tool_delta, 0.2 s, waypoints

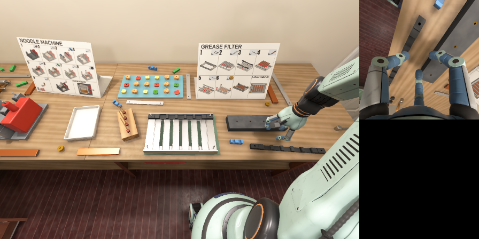R 432 587 314, -3 100 -1, 5 1 100, 48, tips 0 -32 147, 28 16 147, -28 16 147. Base. Head 0 57. Camera 696, 0 84 54, 100 0 0

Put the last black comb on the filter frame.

R444485500500498501500t500500500i499500500m500501501 B500500500
